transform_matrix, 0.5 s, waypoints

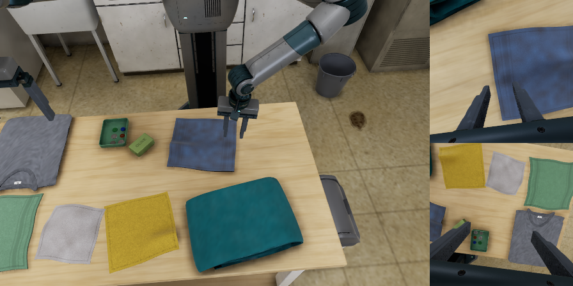R 688 -480 365, 0 0 -100, 0 -100 0, 128. L 572 79 72, -1 -7 -100, -15 -99 7, 47. Camera 1202 -15 917, -58 2 -82, 7 100 -2
right matrix: 1.000 -0.001 -0.003 0.688 -0.001 -1.000 0.001 -0.480 -0.003 -0.001 -1.000 0.365; gripper: 0.128
left matrix: 0.988 -0.153 -0.009 0.572 -0.154 -0.985 -0.072 0.079 0.002 0.072 -0.997 0.072; gripper: 0.047

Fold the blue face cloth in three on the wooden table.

right matrix: 1.000 -0.001 -0.002 0.687 -0.001 -1.000 0.000 -0.480 -0.002 0.000 -1.000 0.365
left matrix: 0.988 -0.153 -0.005 0.571 -0.153 -0.986 -0.071 0.078 0.006 0.071 -0.997 0.015
